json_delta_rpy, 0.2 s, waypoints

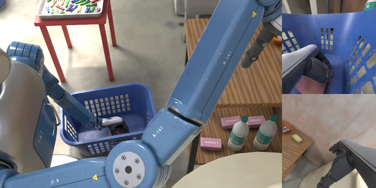R 862 24 1228, 0 0 -100, 100 0 0, 136, tips 21 -16 175, 30 148 177, 6 149 178, -18 150 173, -40 147 146. L 339 497 50, 44 -37 -82, -73 -67 -9, 5, tips 21 -47 176, 23 -85 178, 9 -62 105, -14 -57 94, -30 -55 85. Camera 538 -541 1830, -4 61 -79, 100 1 -5

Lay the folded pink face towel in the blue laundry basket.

{"right": {"position": {"x": 0.2, "y": 0.1, "z": -0.1}, "rotation": {"roll": 0.1, "pitch": -0.1, "yaw": 0.0}, "index": {"index_x": 0.0, "index_y": -0.1, "index_z": 0.0}, "ring": {"ring_x": 0.0, "ring_y": -0.1, "ring_z": 0.0}}, "left": {"position": {"x": -0.2, "y": -0.1, "z": -11.7}, "rotation": {"roll": -0.5, "pitch": 0.5, "yaw": 0.2}, "thumb": {"thumb_x": 0.1, "thumb_y": 0.3, "thumb_z": 0.1}, "index": {"index_x": -0.1, "index_y": -0.7, "index_z": 0.1}, "middle": {"middle_x": 0.0, "middle_y": 0.2, "middle_z": -0.3}, "ring": {"ring_x": -0.1, "ring_y": 0.0, "ring_z": -0.7}, "little": {"little_x": 0.4, "little_y": -0.1, "little_z": -0.8}}}
